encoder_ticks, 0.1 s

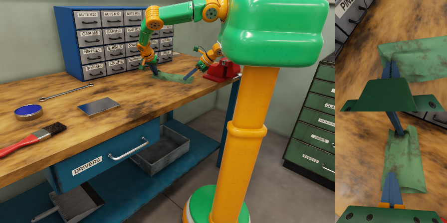R joints 46 -12 -95 74 -150 44 26, 283 233 904, 21 64 -74, 95 -30 0, 0. L joints 17 83 -59 74 150 -28 -79, 362 402 900, 55 -25 -80, -36 -93 4, 2. Torso joints 899. Camera -830 361 1293, 88 -3 -48, -1 -100 4
2572,1910,966,2887,336,2548,2346,0,2240,2995,1375,2885,3755,1735,1147,2,899

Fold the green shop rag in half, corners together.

2576,1912,964,2885,347,2543,2337,0,2241,2988,1378,2865,3765,1708,1150,20,899
